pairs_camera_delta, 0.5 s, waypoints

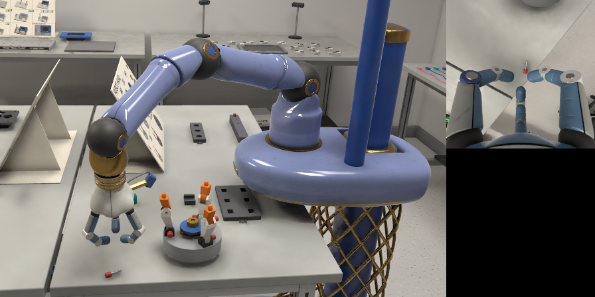R -228 191 1109, -5 84 54, 15 54 -83, 26, tips 0 -21 133, 18 11 133, -18 11 133. Base. Camera 1526, 4 -92 -39

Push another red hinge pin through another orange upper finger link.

position x=-11 y=+22 z=-2 rotation rx=-1.7 ry=-40.1 rz=-23.7 grip=-1 thumb thumb_x=+0 thumb_y=+0 thumb_z=-1 index index_x=+0 index_y=+0 index_z=+0 middle middle_x=+0 middle_y=+0 middle_z=+0 | base forward=+0 left=+0 turn_left=+0.0
